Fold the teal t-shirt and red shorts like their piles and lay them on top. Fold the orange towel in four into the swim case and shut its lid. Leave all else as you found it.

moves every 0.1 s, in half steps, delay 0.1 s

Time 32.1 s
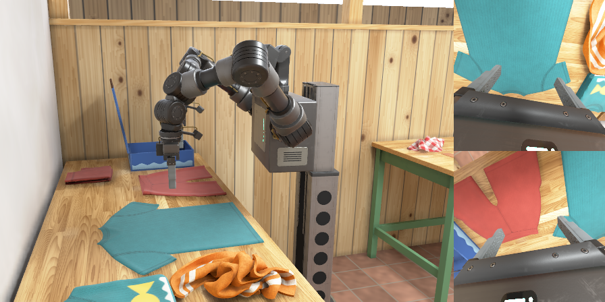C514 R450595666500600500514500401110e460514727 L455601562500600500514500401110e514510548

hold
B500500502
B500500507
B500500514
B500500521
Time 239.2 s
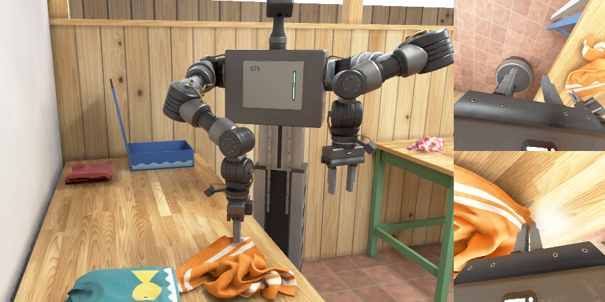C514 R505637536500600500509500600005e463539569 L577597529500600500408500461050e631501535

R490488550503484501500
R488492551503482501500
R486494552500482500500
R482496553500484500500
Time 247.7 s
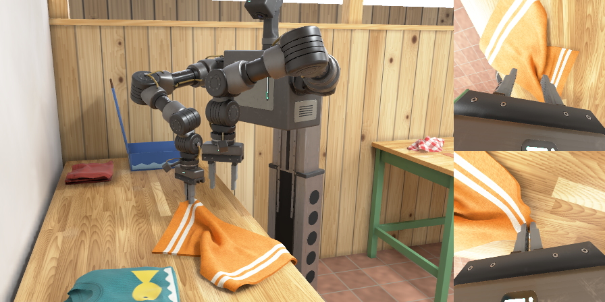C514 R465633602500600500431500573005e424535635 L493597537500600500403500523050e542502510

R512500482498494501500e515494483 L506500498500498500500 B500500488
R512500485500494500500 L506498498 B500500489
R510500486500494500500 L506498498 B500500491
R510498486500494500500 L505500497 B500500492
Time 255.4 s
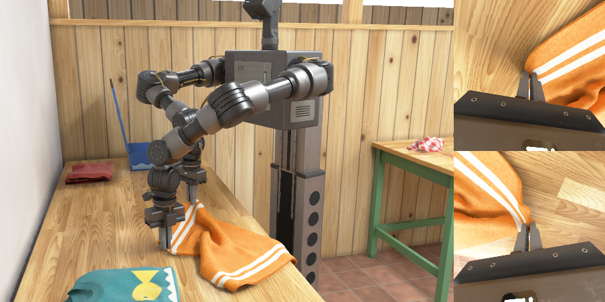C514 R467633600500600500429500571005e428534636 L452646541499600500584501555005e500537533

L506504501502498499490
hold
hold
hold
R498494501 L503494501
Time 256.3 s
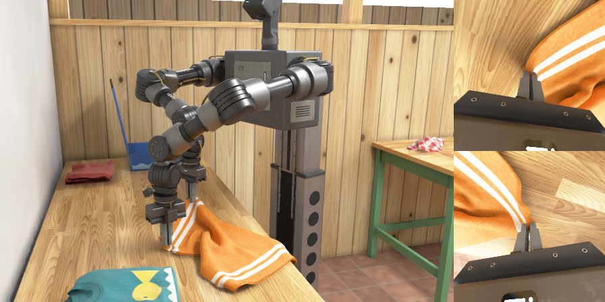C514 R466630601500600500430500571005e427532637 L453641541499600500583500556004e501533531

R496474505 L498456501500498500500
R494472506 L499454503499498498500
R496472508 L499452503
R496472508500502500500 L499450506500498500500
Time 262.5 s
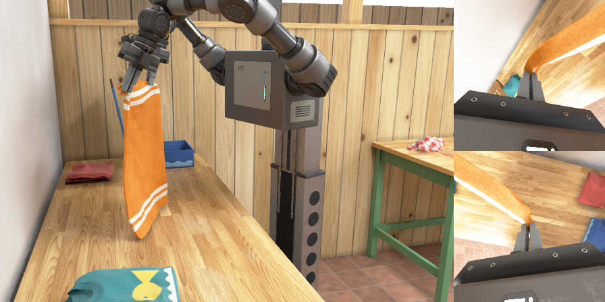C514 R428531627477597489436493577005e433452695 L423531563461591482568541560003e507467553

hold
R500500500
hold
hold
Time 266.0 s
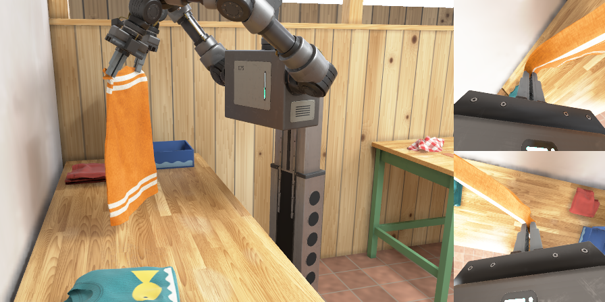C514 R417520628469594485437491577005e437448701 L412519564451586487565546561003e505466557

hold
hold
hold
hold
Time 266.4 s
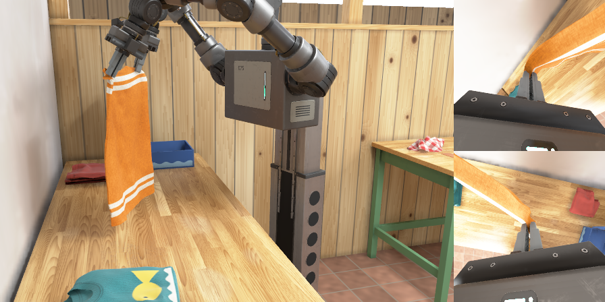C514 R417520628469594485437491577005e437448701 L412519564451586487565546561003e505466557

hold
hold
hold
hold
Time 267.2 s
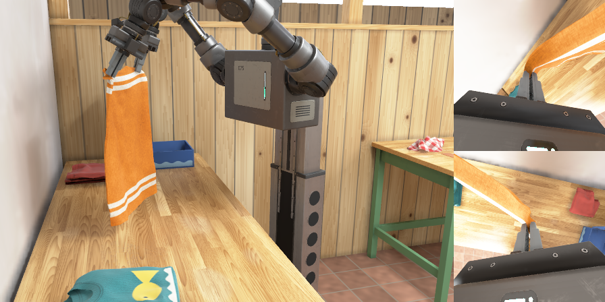C514 R417520628469594485437491577005e437448701 L412519564451586487565546561003e505466557

hold
hold
hold
hold
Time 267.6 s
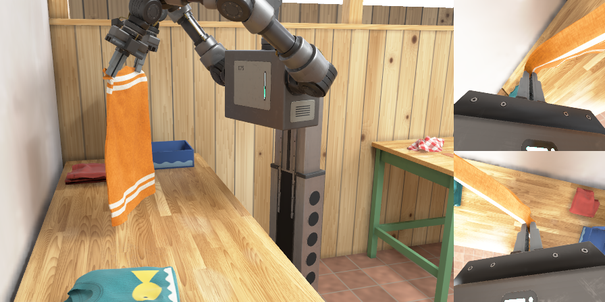C514 R417520628469594485437491577005e437448701 L412519564451586487565546561003e505466557

hold
hold
hold
hold
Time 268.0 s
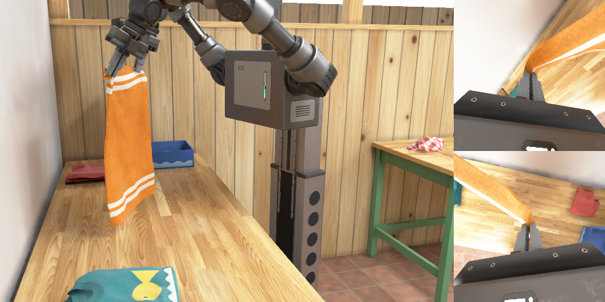C514 R417520628469594485437491577005e437448701 L412519564451586487565546561003e505466557

hold
hold
hold
hold
hold
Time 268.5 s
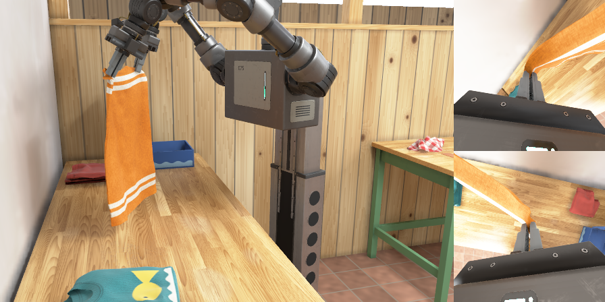C514 R417520628469594485437491577005e437448701 L412519564451586487565546561003e505466557

hold
hold
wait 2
R506504501502500499500 L506506498501500497500
R512510500502500496500 L513512498501500494500
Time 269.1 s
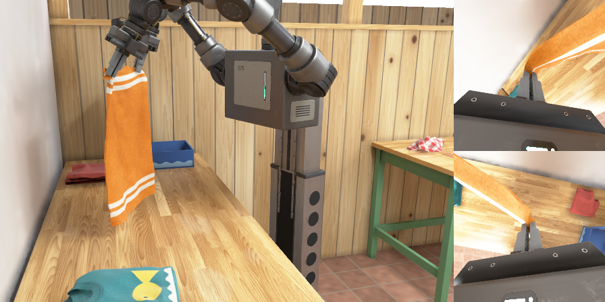C514 R417520628469594485437491577005e437448701 L412519564451586487565546561003e505466557

R518516498502500496500 L519516497503500493500
R522518497502500496500 L522518497503500493500
R525518498504500495500 L527520497503500493500
R529520497503500493500 L528520499501500494500
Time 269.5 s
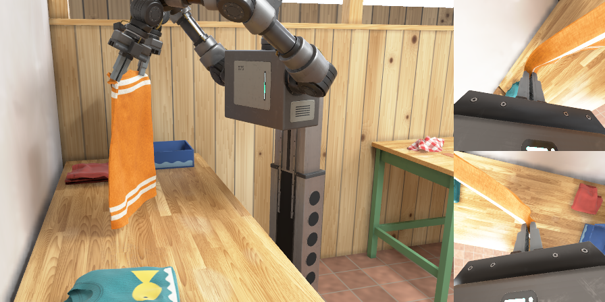C514 R421524628472595487437492577005e436448699 L416523563455589489567541562003e506466555

R532520498503500493500 L532518498501500494500
R534520497503500493500 L534518497503500493500
R537520497 L537518497503500493500e519498478
R539518498502500496500 L538520496503500493500e520496480
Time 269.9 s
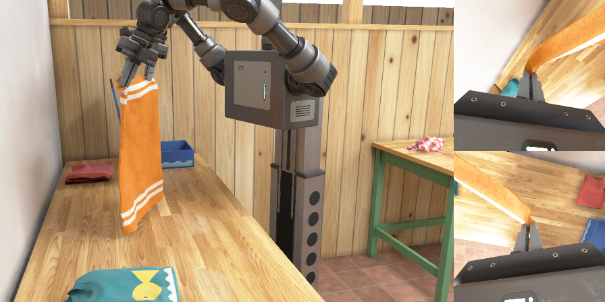C514 R428528627476596489436493577005e435449696 L423528563460591490569537562003e509467549

R542518499503500493500 L541520497503500493500
R541520497503500493500 L544520498504500492500e522496479
R540524495503500493500 L541522497504500492500e522490483
R541526497503500493500 L538526496502500492500e519494485
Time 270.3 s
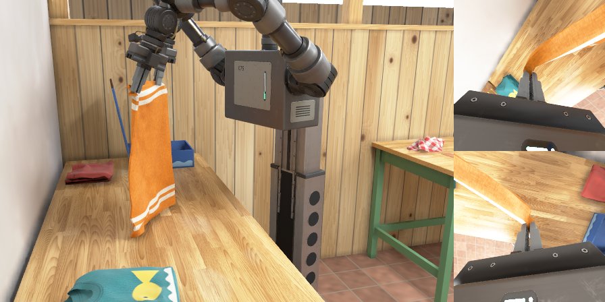C514 R437533627480598491436495577005e435450692 L432532562464593492570532563003e514465545

R539528498503500493500 L538528496502500492500
R538530496503498493500 L539530498503500493500
R536530496503500493500 L537530497504500492500
R534530497504500495500 L534532497504500492500
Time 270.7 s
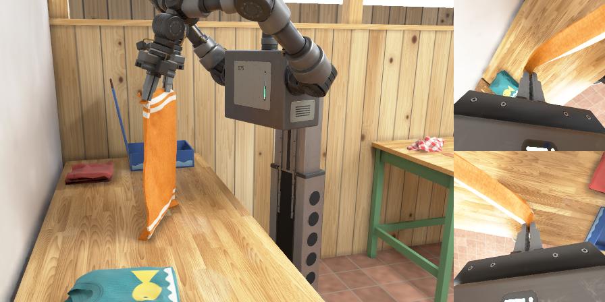C514 R445539626485599492436496577005e434452687 L440538561469595494572528564003e517467540

R534530497503500493500e499506477 L532532498502500492500
R532530498503500493500 L532530498502500492500
R530530502503500493500 L531530499503500493500
R527528501 L528530499503500493500
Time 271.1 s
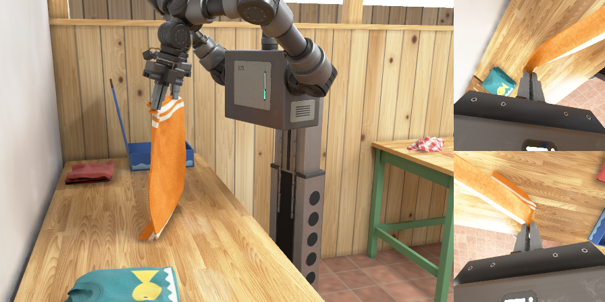C514 R452546626489599495436497577005e433453682 L446545561474596495573523564003e519470536

R525526498502500496500 L525528498503500493500
R524526496503500493500 L525526498503500493500
R522524497503500493500 L522524497503500493500
R521522498501500494500 L519522500503500493500
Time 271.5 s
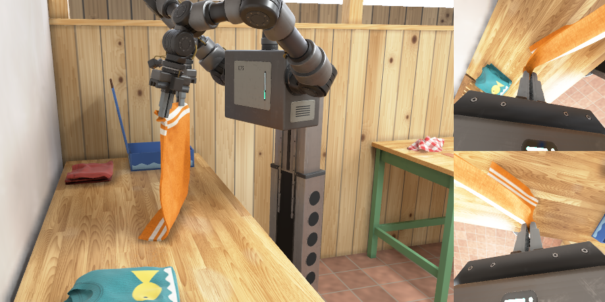C514 R456550625492600496436498577005e433455678 L451550560477597497574519564003e519472534

R516520499501498494500 L517520501502500492500
R513516498502500496500 L514516500503500493500
R507510500502500496500 L509508499
hold
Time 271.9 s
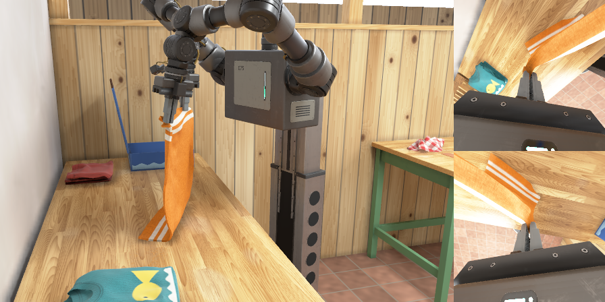C514 R459555625495600498436499576005e431458674 L454554560482598499575514565003e520474532

hold
R501498502
hold
hold
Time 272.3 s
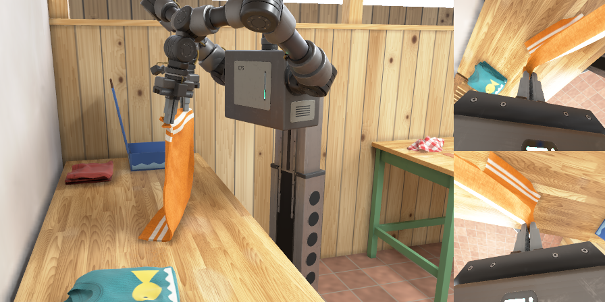C514 R459554625496600498435499576005e431459674 L454554560482598499575514565003e520474532

L500500500
hold
hold
hold
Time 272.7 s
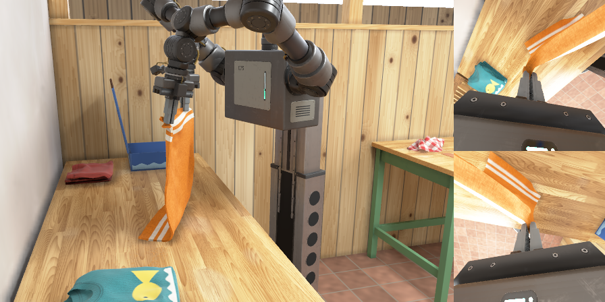C514 R459554625496600498435499576005e431458674 L454554560482598499575515565003e520474532

hold
hold
hold
R507506500 L509504499
R516510499 L516510499501502497500
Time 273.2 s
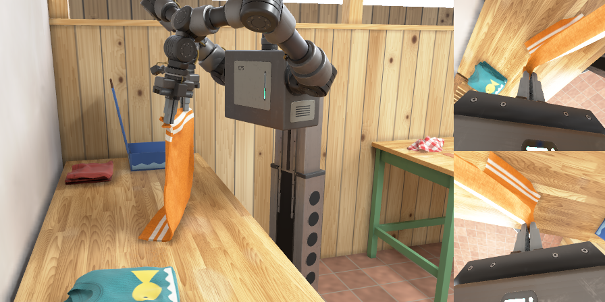C514 R460555625496600498436499576005e431459674 L454554560482598499575515565003e520474531

R522514497 L522514497
R525516498 L527516497
R527520497 L527520497
R529522497 L528522499501500497500
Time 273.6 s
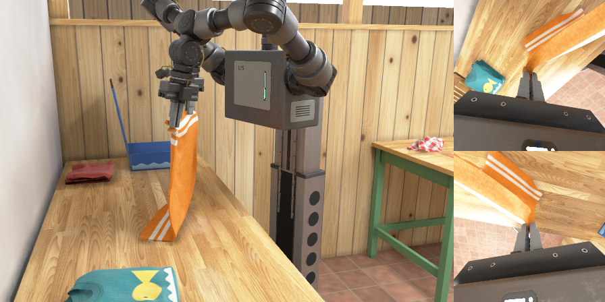C514 R465558624495600498435499576005e432460669 L459558559483599499575514564003e522476528

R529524497501500497500 L529524497
R532524498e512506468 L532524498
R532528498 L532526498
R535530499 L535528499502500499500
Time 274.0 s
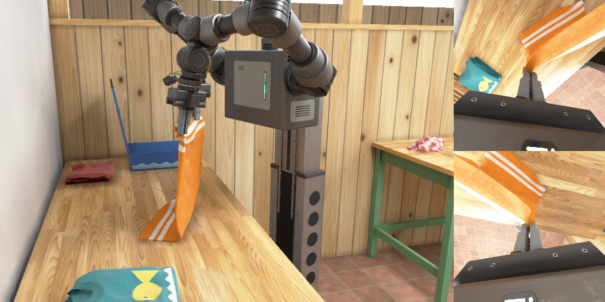C514 R471564624496600498436499576005e435461662 L466563559484599499576513564003e525479525

R537530497 L537532497
R536530496 L537532497501500497500e515512486
R537532497 L537532497
R538534499501500497500 L537534497501500497500
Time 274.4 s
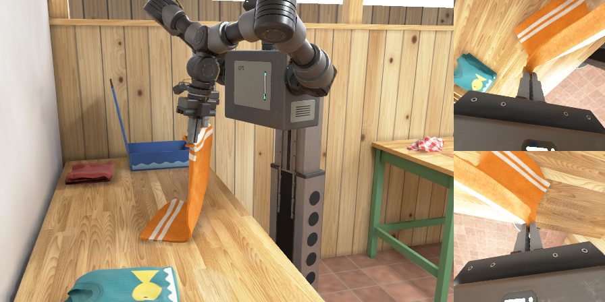C514 R479570623497600498435499576005e438465652 L473570558485599499576512564003e528482521

R538536499 L537536497
R534540497 L535540499
R524546496 L525546498501500497500
R515548497 L513550498
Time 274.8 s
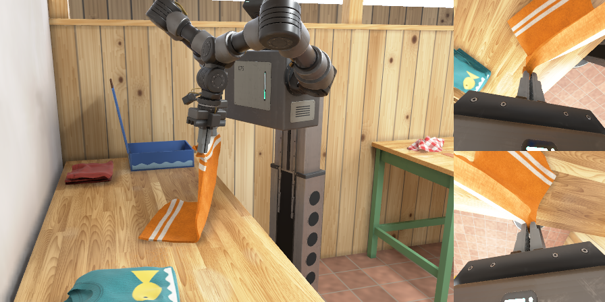C514 R485578623497600499436499576005e441470645 L480577558486599500576511564003e530486518

R506552501 L504554499
R498554501e501542468 L499554503
R496552501 L497552502502500499500
R496550501502500499500 L496550501
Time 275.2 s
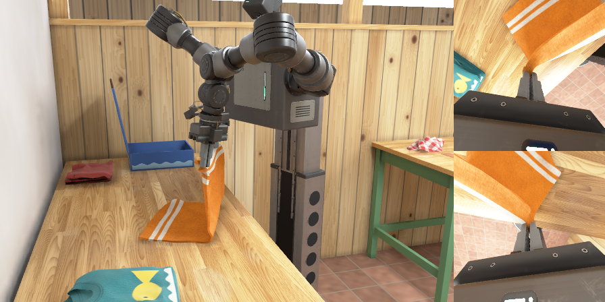C514 R486590622498600499436500576005e442481636 L480590558487599500576510564003e526496516

R485546503 L486544500501500497500e474528505
R472540501 L472538501e469524511
R463534503499500498500 L462532504e468522514
R460532505 L460532505
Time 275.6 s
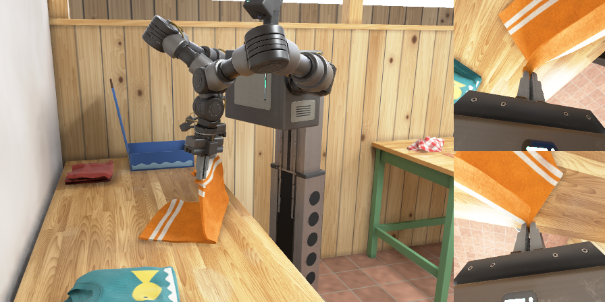C514 R481599623499600499436499576005e437490635 L476598558489599500576508564003e520502518

R463530505 L464528504
R466528503 L468528502502500499500
R471528503500500500500 L471530503
R471528503 L471528503
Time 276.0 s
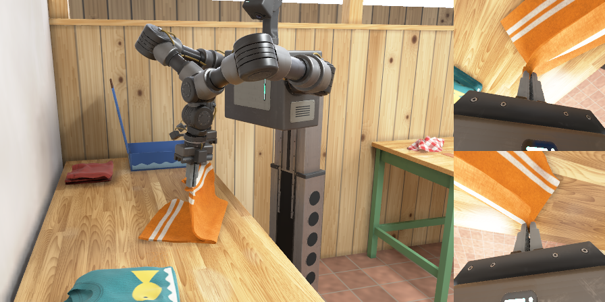C514 R474605623499600499435500576005e430496639 L468604559490599501576507564003e514507521

R471526503 L471526503499500498500
R472524504 L472524504
R475522502501500497500 L476522504
R478520503 L478518503
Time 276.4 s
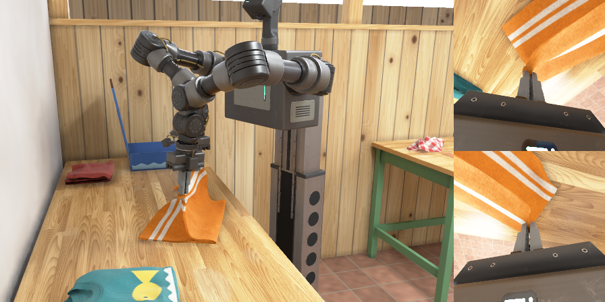C514 R468610624500600500436500576005e425501642 L462610559491600501576507564003e509511524

R481516503 L479516502502500499500
R484512501 L482514502
R491508501 L490508499
hold
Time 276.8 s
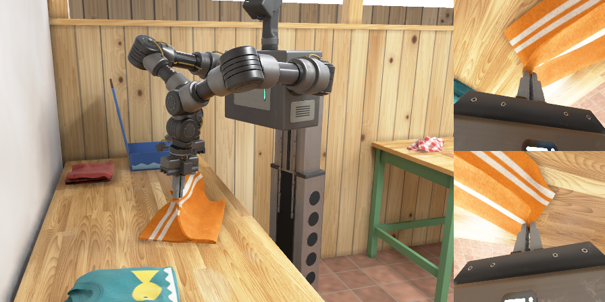C514 R465613624500600500435500576005e422504644 L459612560491600501576506564003e507513525

R500500500
hold
hold
hold
R494506502 L491506501
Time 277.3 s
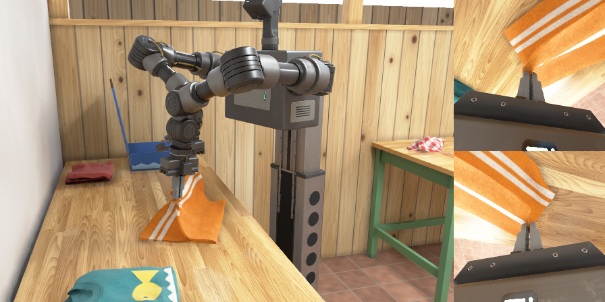C514 R464613624500600500436500576005e422504645 L459613559491600501576506564003e507513525

R487512502 L487510502499500498500
R482516502e494508506 L481516503
R479518502 L478520503501500497500
R478522503 L475524502501500497500
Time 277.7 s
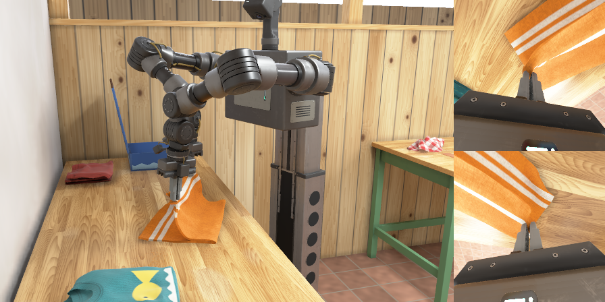C514 R462616625500600500436500576005e420506646 L456615560492600501576506564003e504516528

R478524503e478536521 L473524503
R473528503e476546525 L473526503499500498500
R473528503e479538523 L472528504
R471530503e484532520 L471530503501498497500
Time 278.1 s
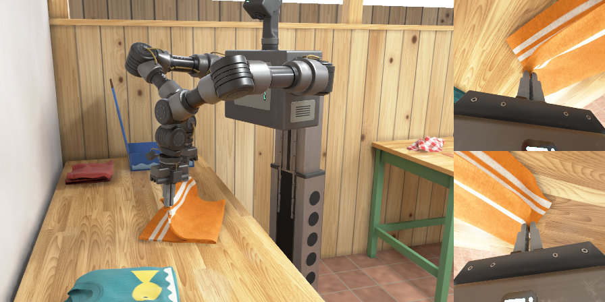C514 R456621625500600500436500576005e416513651 L451621560494600501577504564003e499520533

R473532503e486534519 L471532503501500497500
R477532501e484540523 L472532501499500498500
R477534501e482548524 L473534503499500498500
R477534501 L473534503499500498500
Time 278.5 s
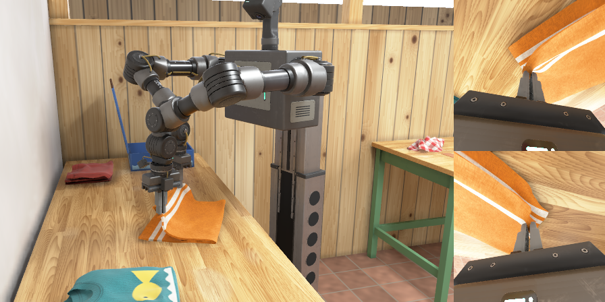C514 R451628625500600500436500576005e412521655 L444627561496600501576503564003e494526539

R478534503 L476534504501500497500
R481534500 L479532502501500497500
R487534502 L484532501499500498500
R488530500e498530508 L487530499499500498500
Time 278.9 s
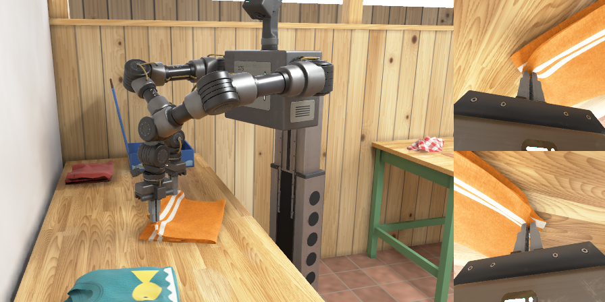C514 R447635626500600500436500576005e411526657 L440634561498600501576501565003e491531544

R489528502e495534515 L490528499
R491524501e497534514 L491524501499500498500
R494520502e497530514 L492520503499500498500
R498512501 L497512502
